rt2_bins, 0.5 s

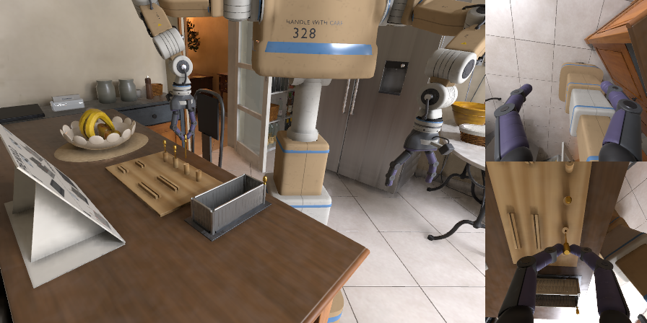R 122 -461 161, 0 0 -100, -68 73 0, 7, tips 0 -11 146, 0 12 146. L 398 203 131, 0 0 -100, 13 -99 0, 113, tips 0 65 146, 0 -65 147. Base. Camera 1036 -315 481, -91 6 -42, 6 100 3

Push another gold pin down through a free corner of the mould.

0 135 130 137 128 128 128 255 128 128 128 128 128 128 128 128 128 128 128 128 27 128 128 128 128 128 128 128 128 128
